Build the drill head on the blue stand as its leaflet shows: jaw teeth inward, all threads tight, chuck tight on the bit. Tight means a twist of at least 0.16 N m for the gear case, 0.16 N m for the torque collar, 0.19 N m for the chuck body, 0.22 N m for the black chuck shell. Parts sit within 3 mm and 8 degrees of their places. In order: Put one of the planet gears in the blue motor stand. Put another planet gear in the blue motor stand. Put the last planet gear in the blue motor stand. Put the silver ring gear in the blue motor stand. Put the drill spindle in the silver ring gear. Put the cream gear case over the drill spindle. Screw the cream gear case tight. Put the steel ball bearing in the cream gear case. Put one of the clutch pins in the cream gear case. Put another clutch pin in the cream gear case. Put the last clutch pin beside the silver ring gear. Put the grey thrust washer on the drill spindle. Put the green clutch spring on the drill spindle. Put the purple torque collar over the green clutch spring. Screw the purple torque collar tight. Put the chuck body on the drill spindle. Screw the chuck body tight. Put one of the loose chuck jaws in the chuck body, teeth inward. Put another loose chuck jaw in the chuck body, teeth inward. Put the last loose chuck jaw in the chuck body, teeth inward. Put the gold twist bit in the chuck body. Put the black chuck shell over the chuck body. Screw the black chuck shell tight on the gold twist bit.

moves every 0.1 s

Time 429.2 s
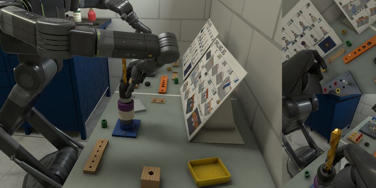C527 R485592441454588488474500597049t515515625i524579626m506579625r490540566l479539560e443539409 L502592571500600499401500514033t515486608i516420609m506456574r490459566l478460560e438540644

Rt500505500i500495500m500495500
Rt500505500i500494500m500495500
Rt500504500i500494500m500495500
Rt500504500i500494500m500495500
R499499499500501500500t500503499i500498499m500499499
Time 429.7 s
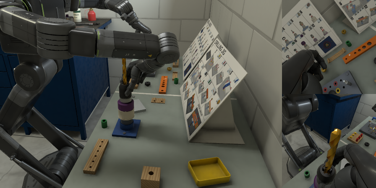C527 R485592441454588488474500597039t515519625i524573626m506573626r490540566l479539560e443539409 L502592571500600499401500514033t515486608i516420609m506456574r490459566l478460560e438540644

R499499499500506500500t501509498i499496499m500497499r500500498l500500498
R499499498500514500500t501515497i499494498m500495498r500500497
R499499497500525500500i499492498m500494498l501500497
R499499496500536500500t502515497i499491498m500493498r500500497
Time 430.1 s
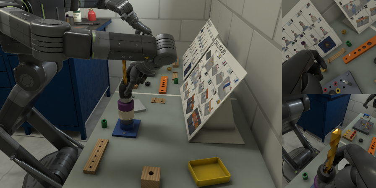C527 R485592441453588496491500600037t514520624i524573625m507573625r491540563l479539558e439540405 L502592571500600499401500514033t515486608i516420609m506456574r490459566l478460560e438540644

R499499495500548499500r500500497l501501497e453497460
R498499494500557499500e440494456
R496499494500562500500r500500497l500500498e428493457
R495499494501561500500l500500498e428493465
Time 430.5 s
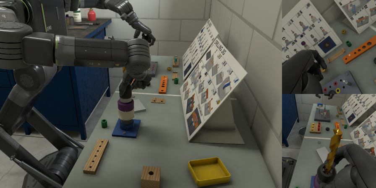C527 R485592441461588526556501583037t514521624i524572625m507573625r491540560l479540555e418538390 L502592571500600499401500514033t515486608i516420609m506456574r490459566l478460560e438540644

R495500496500555500500r499500497l500500498e438491475
R496499497500548499500e448487483
R496500498500543499500r499501498l500501498e459487489
R496500499500537499500e470492494
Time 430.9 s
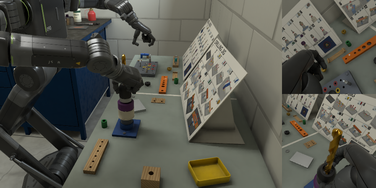C527 R484592440485588544595501530037t515521624i524572625m507573625r490540557l479540552e398534382 L502592571500600499401500514033t515486608i516420609m506456574r490459566l478460560e438541644

R496500500500532500500
R497500500500529500500t503514498r500502499l500501499
R497500500501529501500
R497500501500531501500
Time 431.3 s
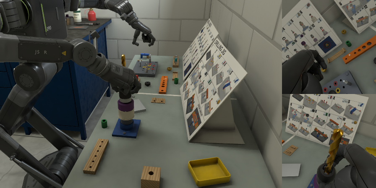C527 R484592440504588547600500490037t515521624i524573625m507573625r490542556l478541551e390533381 L502592571500600500401500514033t515486608i516420609m506456574r490459566l478460560e438540644

R497500501500533500500e498511501
R497500501500534500500
R497500501500537500500e515518503
R497500502500545501500
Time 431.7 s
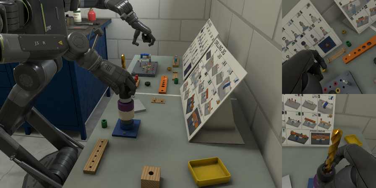C527 R483592440524588540586501449037t516521624i524573625m507573625r490542556l478542551e392537381 L502592571500600500401500514033t515486608i516420609m506456574r490459566l478460560e438540644

R497500504500553500500e558517515
R497500504500558500500e576513525
R498499505499556500500e581514535
R499499503499538501500e555512528
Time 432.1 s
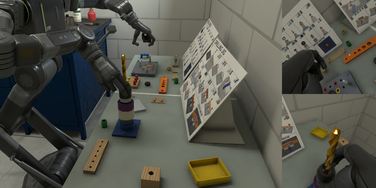C527 R483592440545588516532501405037t516520625i524572625m507572625r490542556l478542551e416543389 L502592571500600500401500514033t515486608i516420609m506456574r490459566l478460560e438540644

R499499502499518501500
hold
hold
hold
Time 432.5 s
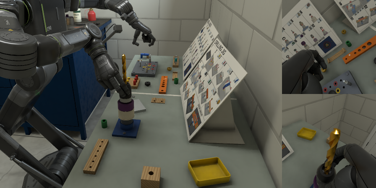C527 R483592441547588508516501401037t515520625i524572625m507572625r490542556l478542551e422545393 L502592571500600499401500514033t515486608i516420609m506456574r490459566l478460560e438540644

hold
R500499499499499500500t501511498i499494499m499496499r500501500
R500500499500497500500t500504500i500498500m500498500
R500500498500490500500t500499500i500501500m500501500r500499500
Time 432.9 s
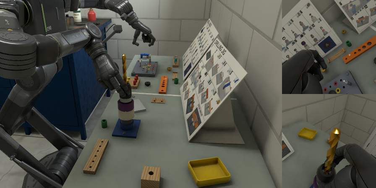C527 R483592441546588509519500402038t516519625i524573625m506572625r490543556l478542551e422545392 L502592571500600499401500514033t515486608i516420609m506456574r490459566l478460560e438540644

R500500498500481500500t500499500i500501500r500499500
R501500496500466500500t500498500i500502500m500502500
R502500496500454500500t500498500i500502500m500503500
R502499496500447500500t500494500i500506500m500506500r500500501l500499501
